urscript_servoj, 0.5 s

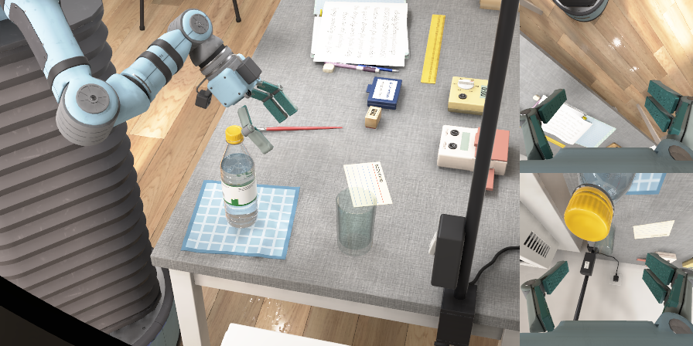R joints -11 58 124 14 -92 67, 348 -497 216, 39 -57 -73, 71 68 -16, 115. L joints 65 0 44 0 -109 0, 553 212 243, 0 0 -100, 0 100 0, 120. Torso joints 405. Camera -181 -1460 1081, 34 67 -66, 87 -49 -5
servoj([-0.1874, 1.0096, 2.1696, 0.2425, -1.6093, 1.1742]) # right
rq_move(11) # right
servoj([1.1264, -0.0013, 0.7754, -0.0024, -1.9001, 0.0000]) # left
rq_move(0) # left
set_torso([0.405])

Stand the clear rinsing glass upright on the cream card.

servoj([0.0512, 1.1707, 1.6092, 0.7436, -1.2761, 0.8111]) # right
servoj([1.1269, 0.0000, 0.7748, -0.0005, -1.9015, -0.0004]) # left
